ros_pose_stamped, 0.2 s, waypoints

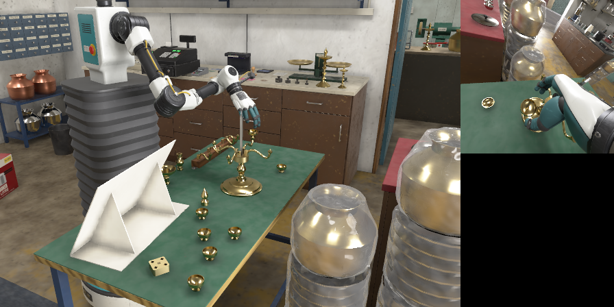R 330 -526 251, 19 -11 -98, -32 -95 5, 68, tips 15 5 124, 24 88 125, 6 88 125, -10 41 66, -21 39 60. Base. Camera -835 -1612 740, 64 67 -37, 72 -69 -1
pose: {position: {x: 0.3301, y: -0.5261, z: 0.2510}, orientation: {x: 0.981, y: -0.157, z: 0.102, w: 0.040}}
gripper: {position: 0.0677}
thumb: {thumb_x: 0.0152, thumb_y: 0.0054, thumb_z: 0.1242}
index: {index_x: 0.0237, index_y: 0.0881, index_z: 0.1254}
middle: {middle_x: 0.0065, middle_y: 0.0882, middle_z: 0.1249}
ring: {ring_x: -0.0100, ring_y: 0.0406, ring_z: 0.0657}
little: {little_x: -0.0215, little_y: 0.0394, little_z: 0.0596}
base: {forward: 0.0000, left: 0.0000, turn_left: 0.000}

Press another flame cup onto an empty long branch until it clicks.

pose: {position: {x: 0.3277, y: -0.5275, z: 0.2510}, orientation: {x: 0.981, y: -0.157, z: 0.103, w: 0.039}}
gripper: {position: 0.0678}
thumb: {thumb_x: 0.0153, thumb_y: 0.0051, thumb_z: 0.1242}
index: {index_x: 0.0237, index_y: 0.0883, index_z: 0.1254}
middle: {middle_x: 0.0065, middle_y: 0.0884, middle_z: 0.1249}
ring: {ring_x: -0.0100, ring_y: 0.0406, ring_z: 0.0655}
little: {little_x: -0.0210, little_y: 0.0395, little_z: 0.0593}
base: {forward: 0.0067, left: 0.0058, turn_left: 0.034}
